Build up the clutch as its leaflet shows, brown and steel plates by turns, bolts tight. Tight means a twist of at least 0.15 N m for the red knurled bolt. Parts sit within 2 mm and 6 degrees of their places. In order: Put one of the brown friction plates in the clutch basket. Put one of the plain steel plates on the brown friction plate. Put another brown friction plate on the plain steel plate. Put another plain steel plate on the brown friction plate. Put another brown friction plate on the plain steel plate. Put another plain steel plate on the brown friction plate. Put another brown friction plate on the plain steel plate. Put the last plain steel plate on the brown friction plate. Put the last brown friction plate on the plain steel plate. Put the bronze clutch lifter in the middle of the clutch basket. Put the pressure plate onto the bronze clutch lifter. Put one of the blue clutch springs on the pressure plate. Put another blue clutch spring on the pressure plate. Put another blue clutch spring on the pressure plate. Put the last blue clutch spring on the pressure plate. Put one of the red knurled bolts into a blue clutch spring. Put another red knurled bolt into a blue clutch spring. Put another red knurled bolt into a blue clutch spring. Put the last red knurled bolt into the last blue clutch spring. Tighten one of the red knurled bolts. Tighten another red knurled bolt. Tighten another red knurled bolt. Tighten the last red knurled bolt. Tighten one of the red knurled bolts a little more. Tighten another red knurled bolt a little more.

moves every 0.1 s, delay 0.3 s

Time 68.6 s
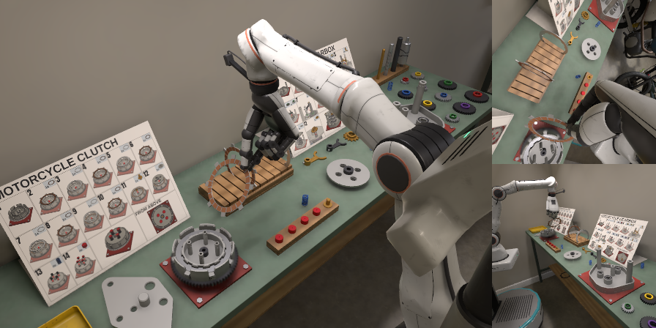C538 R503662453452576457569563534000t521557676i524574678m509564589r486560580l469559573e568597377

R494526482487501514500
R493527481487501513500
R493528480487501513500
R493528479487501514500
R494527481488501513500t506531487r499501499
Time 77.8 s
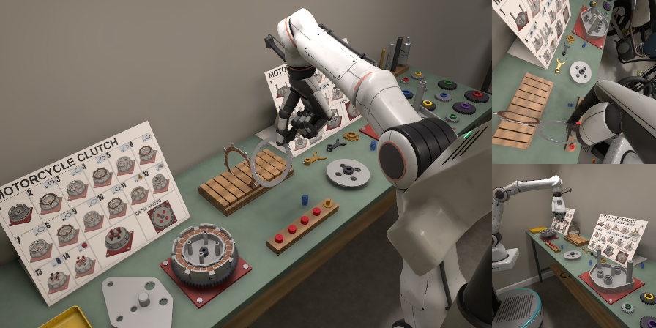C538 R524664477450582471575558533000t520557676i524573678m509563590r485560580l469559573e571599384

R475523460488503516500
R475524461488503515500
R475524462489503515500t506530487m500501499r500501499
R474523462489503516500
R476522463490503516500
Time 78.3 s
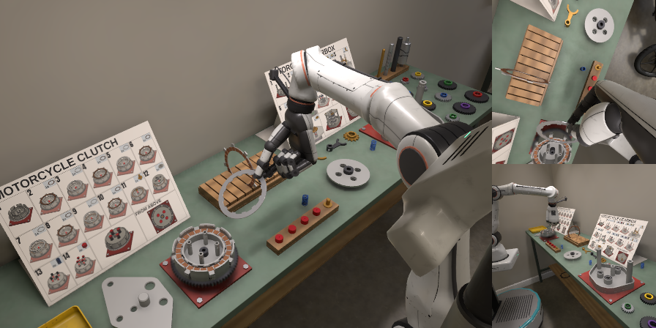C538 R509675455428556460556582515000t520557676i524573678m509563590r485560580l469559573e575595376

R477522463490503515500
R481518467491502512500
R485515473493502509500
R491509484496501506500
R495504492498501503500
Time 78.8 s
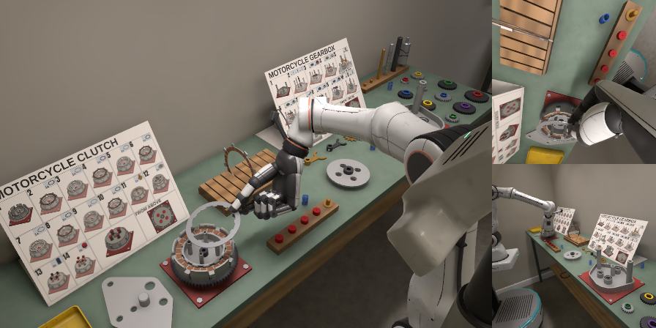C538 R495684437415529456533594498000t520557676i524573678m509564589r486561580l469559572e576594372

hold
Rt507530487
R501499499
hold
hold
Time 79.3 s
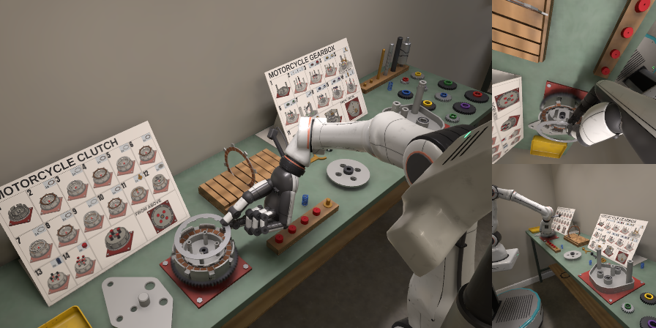C538 R491688432412520457526596492000t520557676i524573678m509564589r486561580l469559572e576594372

R500501499501499499500
R498505498503499496500
R497509498504499494500
R498510499
R500508500501500498500
R501504499
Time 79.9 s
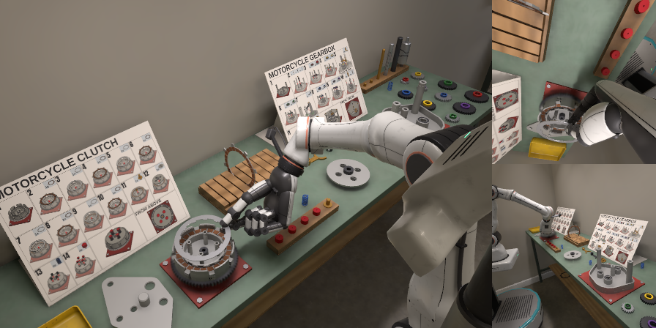C538 R490690431414525456530595495000t521557676i524573678m509564589r486561580l469559572e575594372

hold
hold
R502500500
R502501501
R502501501
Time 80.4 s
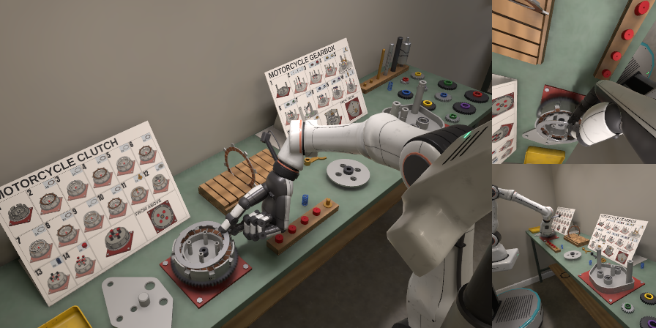C538 R490693431415528456533594497000t521557676i524573678m509564589r486561580l469559572e575594372

R501500501501501501500t508531487
hold
R501499499500500500500
hold
hold
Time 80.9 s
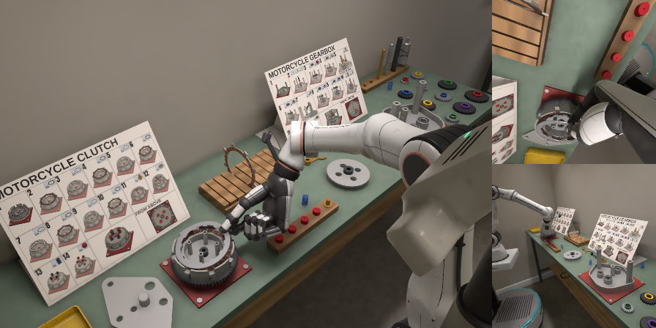C538 R490694432414528457533595497000t521557676i524573678m509564589r486561580l469559572e575594372

Rt506523491i504476490
R500500499t502508497i501492497
Rt499500500i499500500
R500499500t499499500i498501500
Rt500499500i499501500
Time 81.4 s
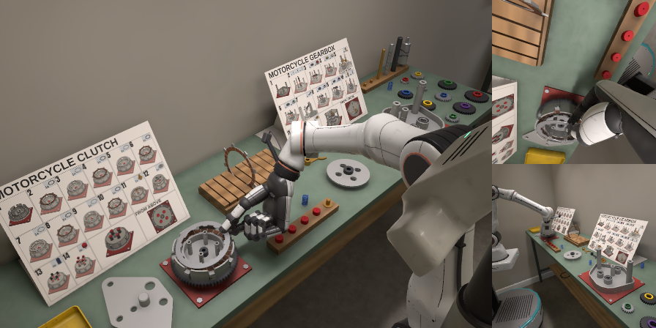C538 R490694432414529457533594497000t522557676i525573678m509564589r486561580l469559572e575594372

R502498500t500498499i499502499
R510496504t501496500i499508500m500499502r500499502l500499502
R517493507t501495500i499507499m500501505r500496505l500500504
R515487506t500498500i499506499m500499507r500497509l500499505
R509483503i499501500m500498511r500500506l501497507
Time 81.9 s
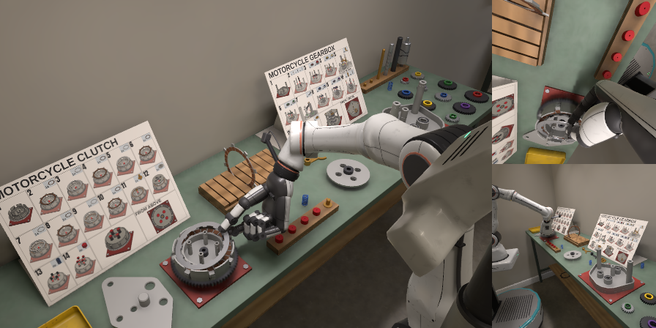C538 R490693432414528457533594497000t520554676i523577678m509564589r486561580l469559572e575594372

R504486501t500501501i500499501r500500504l501497506
R502493500m499500503r500500503l501498504
Rm499500503r500500503l501500503
R500499500r500500503
Rr500500503
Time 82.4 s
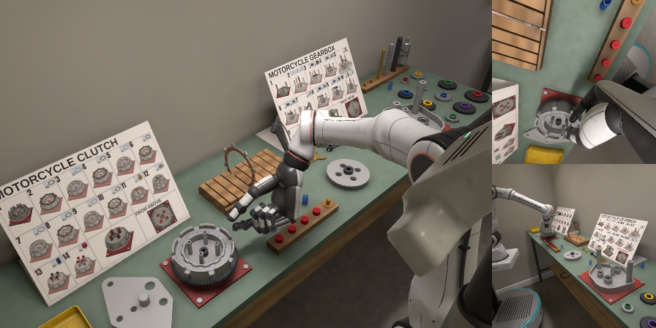C538 R496687434414529457533594497000t521551677i522582678m509562602r486558589l469556582e577594370

Rm500500502l500500501
R501498500t501499500i500501500
R501495506503499497500
R501491513506498493500t500499500
R502487518508496490500
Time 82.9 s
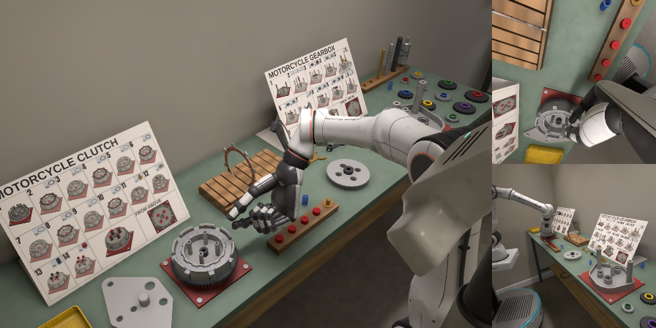C538 R496687434414528457533594497000t521551677i523582679m509562605r486557594l470556585e577594371

R503484520510495488500
R503483523511495486500
R502483524512495486500
R502484525512495486500
R503484525512495486500
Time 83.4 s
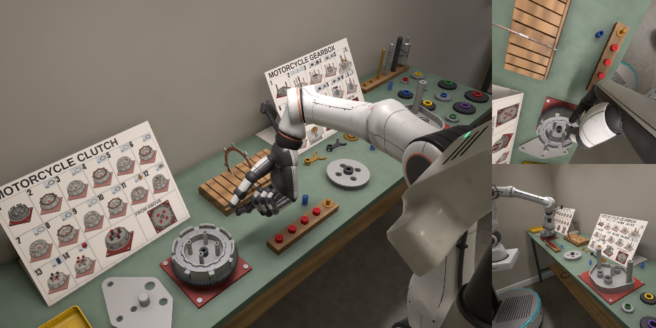C538 R497682443423548457548587512001t521550677i523582678m509562606r486557594l470556585e575594371

R502485525512495486500
R501487525512495486500
R501487525511495486500
R501488524511495486500
R499490524512495486500
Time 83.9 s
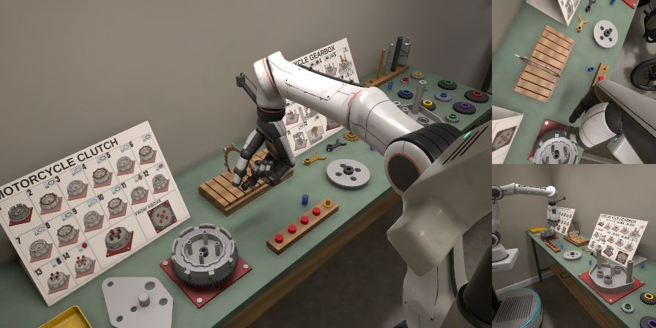C538 R500675459447577466568563537001t521550677i523582678m509562606r486557594l470556585e568597377

R498492524512495487500
R498494524512495487500
R498497525512495486500
R497499526512495486500
R498500526512495486500
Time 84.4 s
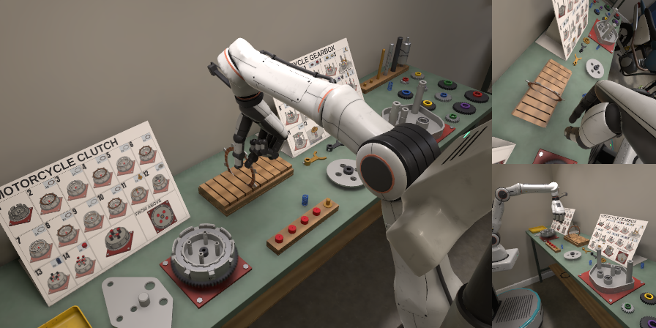C538 R501671474472594480577534554001t521550677i523582678m509562606r486557594l470556585e560601383

R499501526512495486500
R498503524512495486500
R498508520511496488500
R498513514508497491500
R501515508505498496500
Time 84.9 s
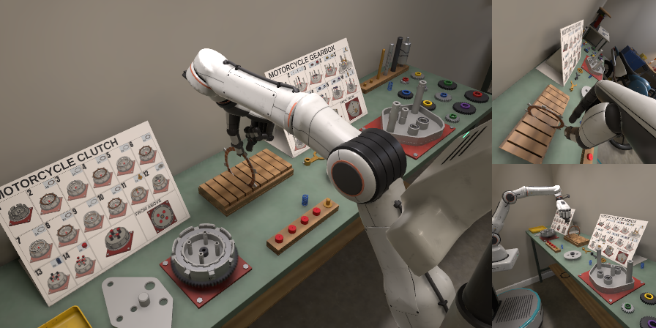C538 R501671490499600499576501565001t521550677i523582678m509562606r486557594l470556585e550608388

R501516503502499499500
R501514500
R500512500
R501507499
hold
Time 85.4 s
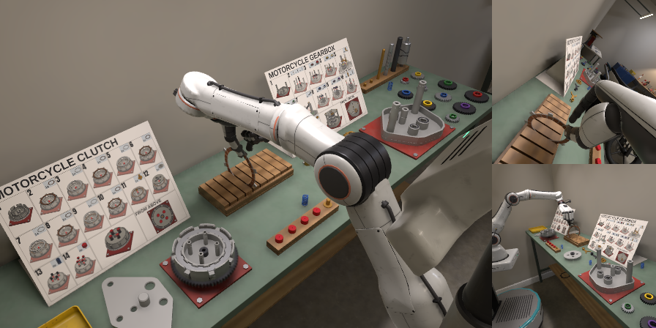C538 R501679495508599507574490567001t521550677i523582678m509562606r486557594l470556585e547610389

hold
hold
hold
Rt500507500i500494500
hold
Rt500507500i501493500
